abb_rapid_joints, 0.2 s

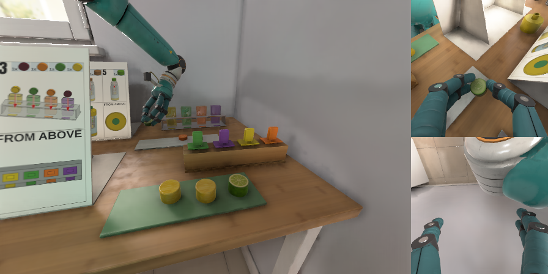R joints 161 -4 48 135 22 103 -7, 132 -310 431, 20 -9 -97, 44 90 1, 126, tips 0 -75 146, 12 74 147, -12 74 147. L joints 100 98 -113 77 -58 98 91, 284 549 80, -64 -22 -73, -24 97 -8, 22, tips 0 20 145, 12 -15 146, -12 -22 147. Torso joints 411. Base. Head 52 24. Camera 157 72 215, 57 72 -41, 78 -62 0
T_ROB_R: MoveAbsJ [160.8,-4.0,48.4,135.1,22.1,102.8,-6.7], vmax, fine, tool0;
T_ROB_R: g_MoveTo 126.1;
T_ROB_R: Set_thumb [0.0,-74.9,145.6];
T_ROB_R: Set_index [11.5,73.7,146.7];
T_ROB_R: Set_middle [-11.5,73.7,146.7];
T_ROB_L: MoveAbsJ [99.5,97.6,-113.2,77.4,-57.6,98.4,91.4], vmax, fine, tool0;
T_ROB_L: g_MoveTo 21.6;
T_ROB_L: Set_thumb [0.0,20.0,145.2];
T_ROB_L: Set_index [11.5,-15.3,146.0];
T_ROB_L: Set_middle [-11.5,-22.1,146.7];
Set_torso [411.3];
Set_base [0.0,0.0,0.0];
Set_head [51.6,24.0];

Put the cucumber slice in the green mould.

T_ROB_R: Set_index [11.5,73.6,146.8];
T_ROB_R: Set_middle [-11.5,73.6,146.8];
T_ROB_L: MoveAbsJ [105.4,103.4,-109.5,83.1,-63.4,94.4,103.7], vmax, fine, tool0;
T_ROB_L: g_MoveTo 6.6;
T_ROB_L: Set_thumb [0.0,16.4,144.2];
T_ROB_L: Set_index [11.5,-15.1,146.0];
T_ROB_L: Set_middle [-11.5,-15.4,144.6];
Set_base [0.1,0.0,0.0];
